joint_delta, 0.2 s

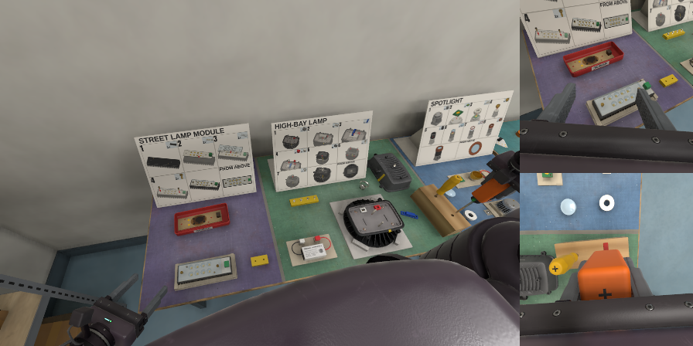R joints 89 93 -119 41 -60 12 141, 189 -840 248, -3 -23 -97, -99 12 0, 42. L joints -1 87 -74 127 29 1 -138, 320 193 211, 65 -57 -51, -66 -75 0, 77. Torso joints 937. Base. Head -22 53. Camera 121 -31 818, 56 -22 -80, -37 -93 0

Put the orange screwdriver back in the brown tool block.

R492499490505512511512490 L500500500500501501500500 E501499
